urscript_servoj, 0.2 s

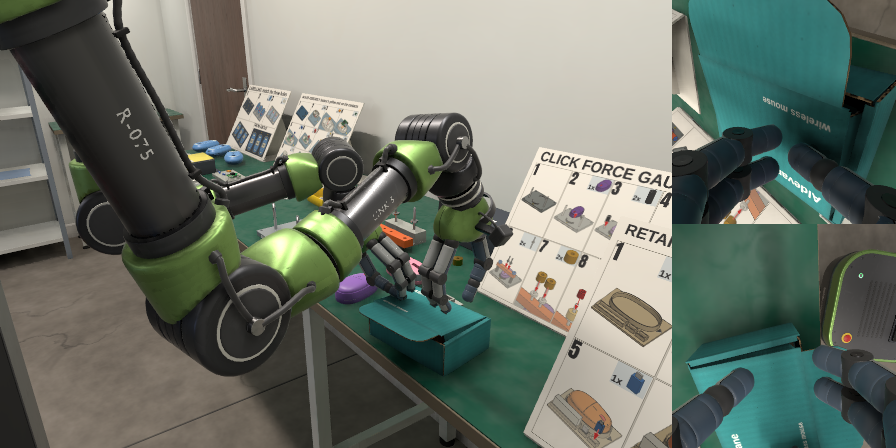R joints -26 12 99 -7 -78 -167, 530 -16 130, -11 -2 -99, -97 -22 11, 38, tips 0 -28 147, 12 27 149, -12 27 149. L joints -8 -5 109 -6 -93 -58, 503 110 85, 42 -52 -74, -21 74 -64, 4, tips 0 11 145, 12 -10 147, -12 -10 147. Torso joints 687. Base. Camera 154 -615 505, 30 89 -35, 94 -33 -5
servoj([-0.4497, 0.2117, 1.7336, -0.1287, -1.3700, -2.9229]) # right
rq_move(178) # right
set_thumb([0.000, -0.028, 0.147]) # right
set_index([0.012, 0.027, 0.149]) # right
set_middle([-0.012, 0.027, 0.149]) # right
servoj([-0.1358, -0.0907, 1.9021, -0.0996, -1.6316, -1.0055]) # left
rq_move(247) # left
set_thumb([0.000, 0.011, 0.145]) # left
set_index([0.012, -0.010, 0.147]) # left
set_middle([-0.012, -0.010, 0.147]) # left
set_torso([0.687])
set_base([0.000, 0.000, 0.0000])

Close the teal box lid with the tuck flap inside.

rq_move(0) # right
set_thumb([0.000, -0.096, 0.132]) # right
set_index([0.012, 0.090, 0.138]) # right
set_middle([-0.012, 0.090, 0.138]) # right
rq_move(242) # left
set_thumb([0.000, 0.013, 0.146]) # left
set_middle([-0.012, -0.010, 0.146]) # left
